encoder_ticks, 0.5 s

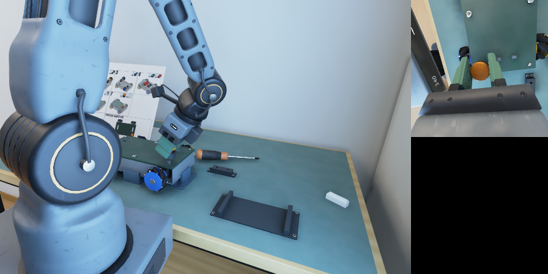R joints 23 8 137 39 52 -135, 351 -23 111, 6 51 -86, 99 -13 0, 31. Torso joints 516. Base. Camera -190 -256 362, 91 23 -35, 26 -97 3
2311,2137,3603,2490,2642,517,31,516,0,0,2048

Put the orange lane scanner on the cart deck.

2311,2149,3608,2499,2629,502,0,516,0,0,2048
